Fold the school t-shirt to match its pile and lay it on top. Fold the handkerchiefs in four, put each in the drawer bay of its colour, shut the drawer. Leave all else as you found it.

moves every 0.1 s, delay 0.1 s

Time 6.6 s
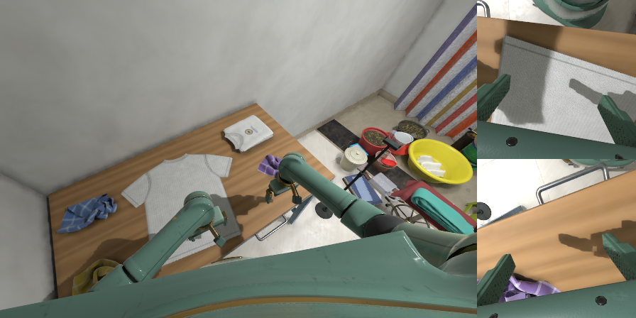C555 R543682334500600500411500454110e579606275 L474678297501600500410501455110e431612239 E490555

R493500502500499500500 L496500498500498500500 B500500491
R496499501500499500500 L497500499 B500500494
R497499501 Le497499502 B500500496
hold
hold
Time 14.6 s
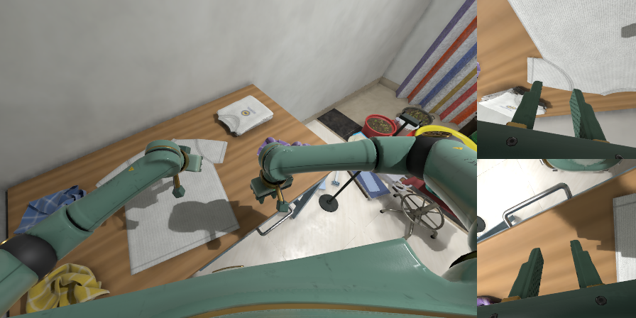C555 R524648315500600500408500460035e592574305 L461637343508585552401500516036e406594262 E490555

Le486476517
Le488476516
L499500499e492483511
hold
hold
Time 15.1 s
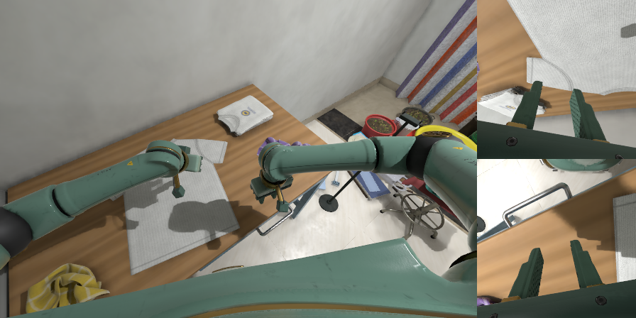C555 R524648315500600500408500460035e593574304 L461638343508585552401500516036e400583270 E490555

hold
hold
R500499500
Re502501502 Le499503501
Re502503503 L500499499e498505502
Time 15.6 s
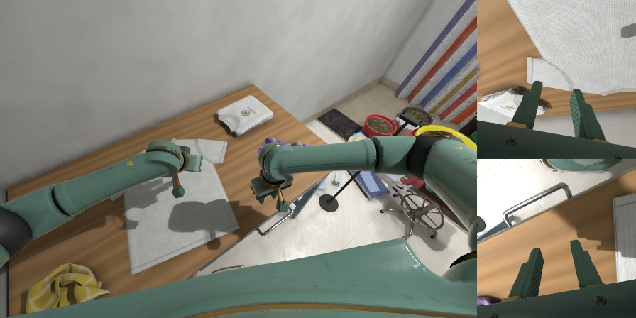C555 R524648315500600500408500460035e593574304 L461637343509585552401500516036e400582270 E490555

Re503505503 Le497506503
R500498500e503505503 L500498500e497507503
Re503506504 Le497509504
Re503507505 Le497510505
Re503508506 Le497511505
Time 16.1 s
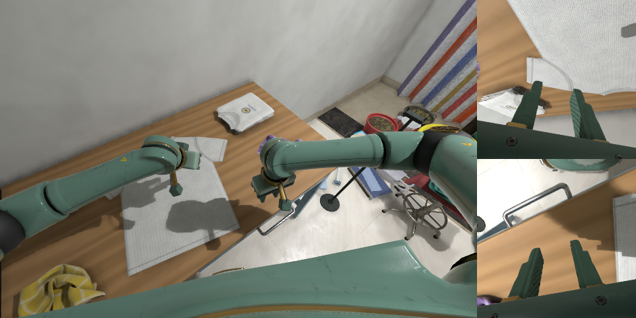C555 R524642314500600500408500460035e594570305 L461631342509585552401500516036e398580270 E490555

Re503509507 Le497512506
Re503510507 L500499500e496513507
Re503510508 Le496514508
Re502510509 Le496515508
Re502510509 Le497515509
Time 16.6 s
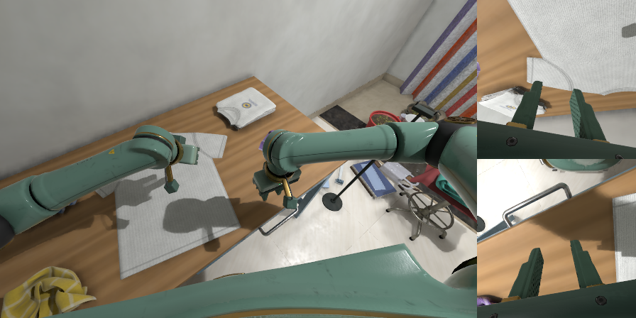C555 R525632311500600500408500460035e596565306 L462621339509585552401500516036e397577271 E490555

Re502510509 Le497514509
R500499500e501509509 Le497513510
Re501509509 Le497513510
Re501509509 Le498513510
Re500508509 Le498512511
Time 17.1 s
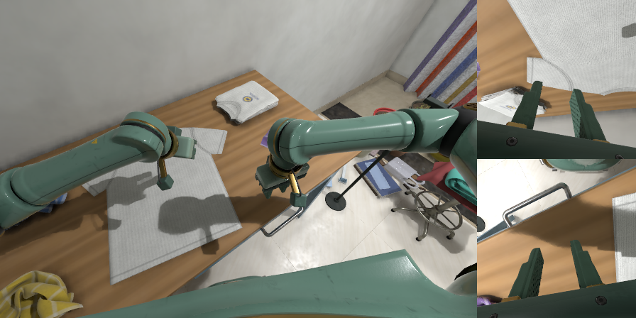C555 R526620308500600500408500460035e597559307 L462610335509585552401500516036e395573271 E490555

Re500508509 Le498512511
Re500508509 Le498512511
Re500508509 Le498511512
Re500507510 Le498510513
R500501500e499507510 Le498510513
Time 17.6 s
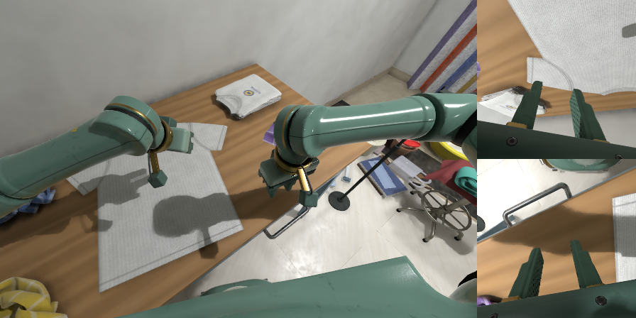C555 R526609303500600500408500460035e598552308 L463599331509585552401500516036e395568273 E490555

Re499507510 L500500500e498509513
Re499506509 Le499508512
Re499504507 Le499506510
R500500499e499503505 Le500504507
Re499503504 L501501499e500503505
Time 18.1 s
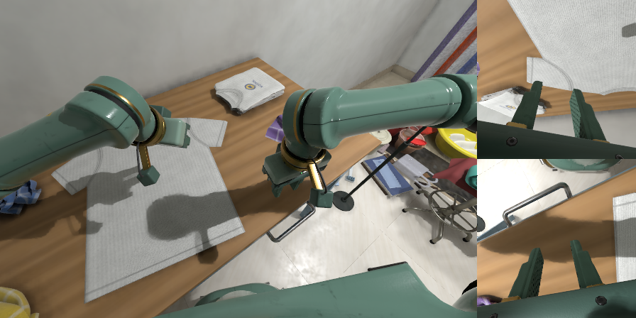C555 R527600299500600500408500460035e598546308 L464589327509585552401500516036e394563275 E490555

Le500502504
R500501500
hold
hold
hold
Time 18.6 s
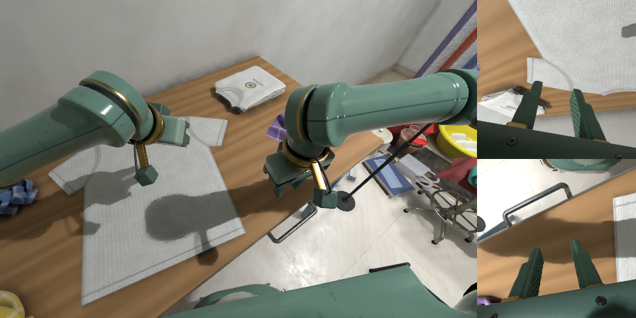C555 R527598298500600500408500460035e598545308 L464587326509585552401500516036e394562276 E490555

R494501497499500500500 L504501510499500500500
R487501493498500499500 L509501522498500500500
R482502490496500498500 L513502532497500501500
R480503488495500498500 L515503536496500501500
R478505487495500498500 L517506539496500501500
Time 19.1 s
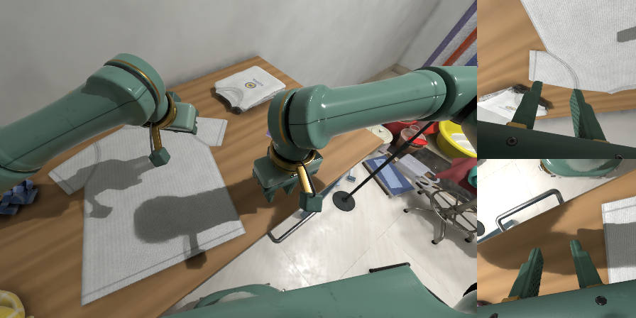C555 R521599295502600495408500460035e592545312 L468588336508587549401500516036e400561280 E490555

R477507486494500498500 L518509541496500501500
R477508486494500498500 L517513539496500500500
R478509487494500498500e473512506 L515515536496500500500
R480510488494500498500 L513516532496500501500
R481512489494500499500 L513517530496501501500
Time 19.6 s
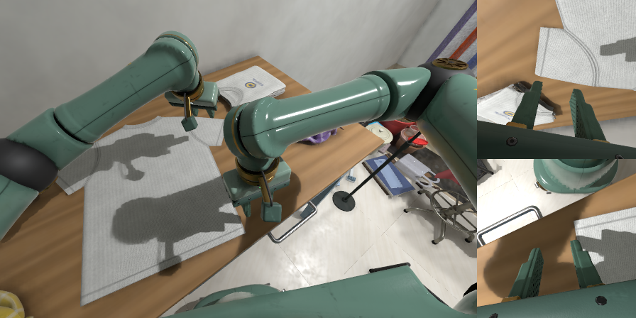C555 R510603288507599485408500460035e576547316 L477594357506591541401500516036e417561289 E490555

R482513490496500499500 L512519527497501500500
R483514491497500499500 L511523524498500500500
R484516492 L508529521
R486518493 L506533517
R490517495 L504530512
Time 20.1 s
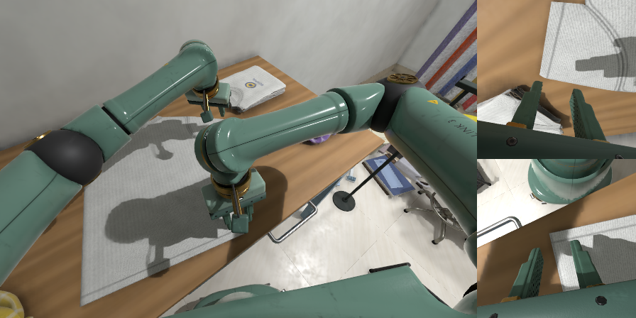C555 R501610284509597479408500460035e565553316 L482607370506593535401500516036e434561293 E490555

R493513496 L504523508
R497507497 L503513504
R499502499
hold
hold
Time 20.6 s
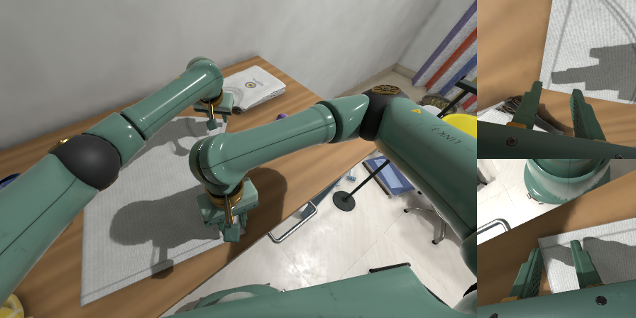C555 R498615283509597479408500460035e562558315 L483615373506593536401500516036e440563292 E490555

R500503500 L500503499
R500506500 L500506499
R501507500e502509497 L500507499
R501506500 L500506499
R500506500 L500506499
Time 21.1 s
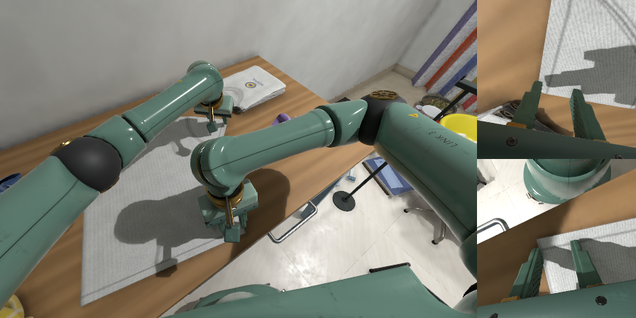C555 R498618283509597479408499460035e562560315 L483618373506593536401500516036e440564292 E490555

R500506499 L500506499
R500504499
hold
L500499500
hold
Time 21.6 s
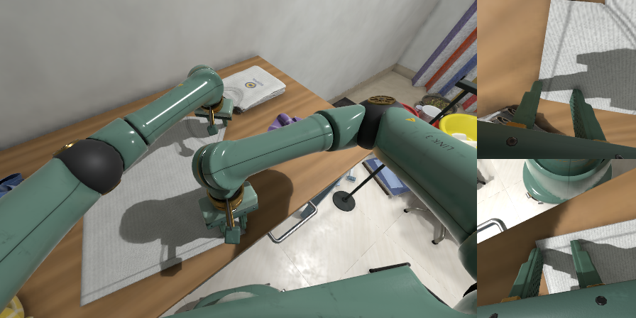C555 R498620283508597479408499460035e562562314 L483620372506593536401500516036e441565292 E490555

hold
R500502499 L500501499
R499503499 L500503499
hold
R500501500 L500501500
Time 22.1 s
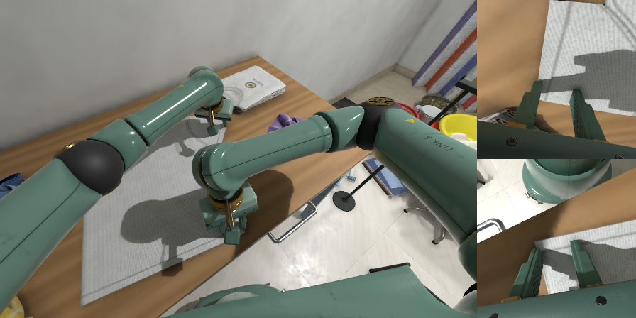C555 R498621283508597479408499461035e562563314 L483621372506593536401500516036e441565291 E490555

hold
hold
R500502500 L500501500
R500503500 L500502500
hold
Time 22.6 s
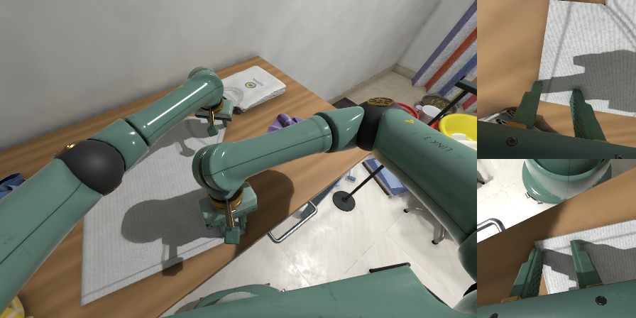C555 R498621283508597479408499460035e562563314 L483621373506593536401500516036e441565292 E490555

hold
R500503500500500500497 L499502500500500500497
hold
R501502500500500499497 L500502499500500500497
R501502500
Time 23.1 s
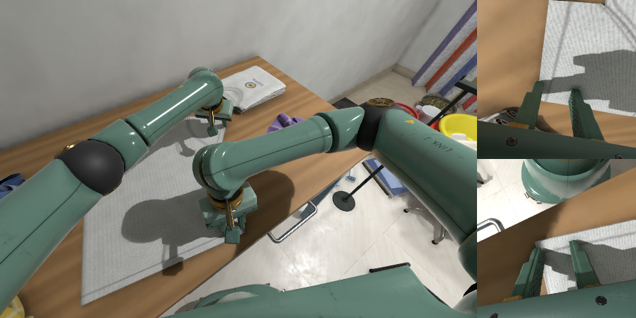C555 R498621283508597479408499460031e562563314 L483621373506593537401500516031e441565292 E490555

R501502500500500500497 L499502500500500501497
hold
R501503500500501500497 L500502500500500500497
hold
R501502500500500500497 L499502500500500500497
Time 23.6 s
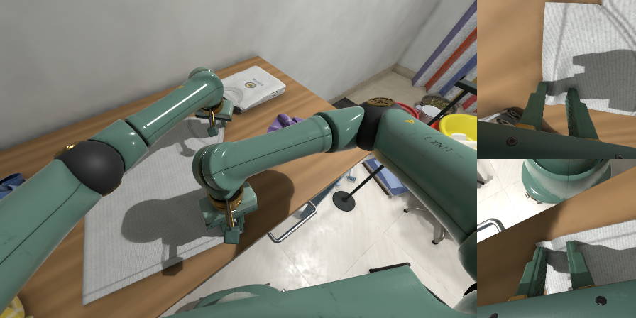C555 R498621283508597479408499461025e562563314 L483621373506593537401500516025e441566292 E490555

hold
R501502500500500499497 L500502500499500501497
R501502500500500499500
R501502500500500500497 L500502500500500500497
hold
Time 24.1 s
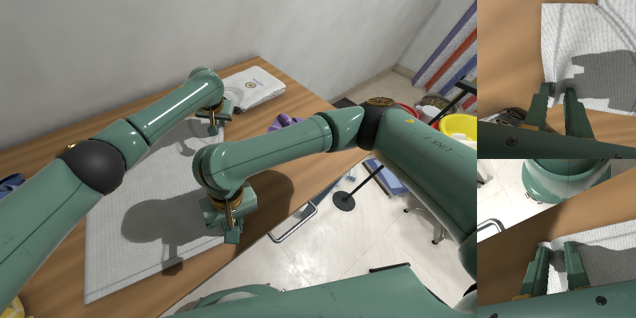C555 R498621283508597479408499461017e562563314 L483621373506593536401500516017e442565292 E490555

R501502500500500499497 L499502499500500500497
hold
R500502500500500499497 L499502500500500500497
hold
R501503500500500500497 L499502500500500501497
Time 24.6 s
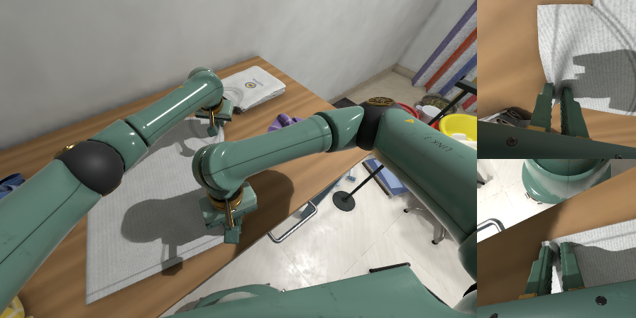C555 R498621283508597479408499461012e562563314 L483621373506593537401500516012e441566292 E490555

hold
R501502499500500500497 L500502500500500500497
hold
R501503500500500499497
hold
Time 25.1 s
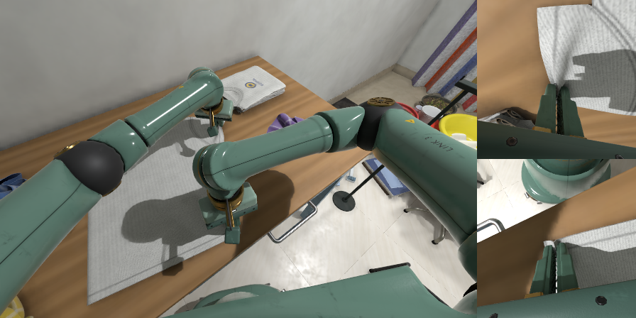C555 R498621283508597479408499461003e563563314 L483621373506593537401500516004e441566291 E490555

R500502499
L499502500499500500507
hold
R501502500500500500507 L499502500500500501500
hold
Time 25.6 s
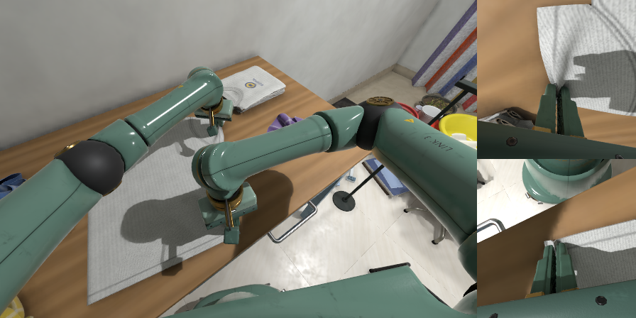C555 R498621283508597479408499461003e562562314 L483621373507593536401501516004e441565292 E490555

hold
hold
hold
hold
hold
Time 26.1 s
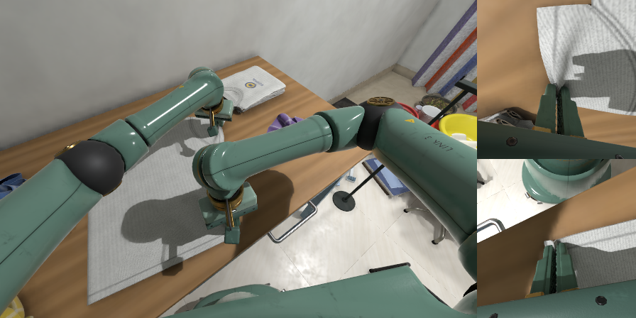C555 R498621283508597479408499461003e562563314 L483621373506593537401500516004e441565292 E490555

R500500500500500499490 L499497499500500499490
R500497500 L498491499
R499494499501500498500 L498484500501500498500
R499492498501500497500 L497479499501500497500
R498490498501500497500 L494475497501500497500
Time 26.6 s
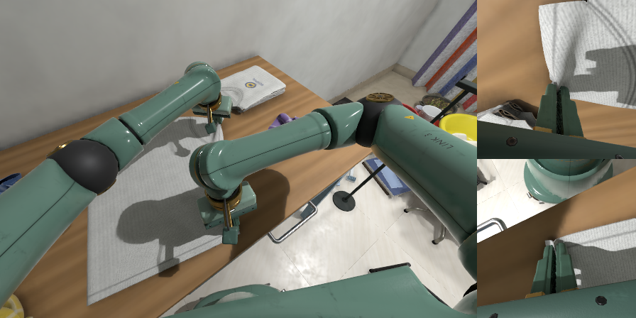C555 R498619283510597480408501461002e561561314 L483616372508592538401502516003e439565291 E490555

R497489498501500497500 L491474496501500497500
R495489498502500497500 L486472494502500496500
R494490498502500496500 L482472492502500496500
R493490496501500496500e483491501 L478473491501500495500
R492490496501500496500 L475476490501500495500
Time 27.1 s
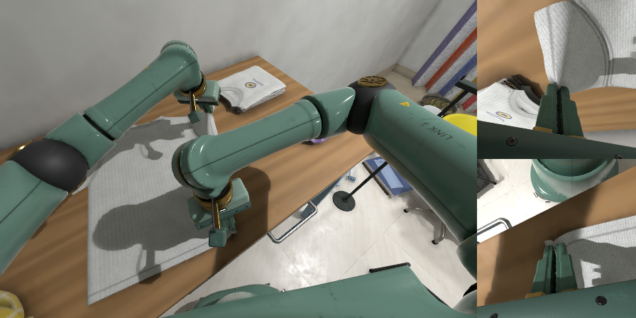C555 R495614282516597482408508461002e555554316 L476602370514590541402508516003e427564290 E490555

R491492496502500496500 L472479488501500496500
R490493495502500496500 L469482486501500496500
R488494494502500496500 L467487485501500495500
R488495494501500497500 L465491484502500495500e462501480
R488497494501500497500 L464495484502500496500
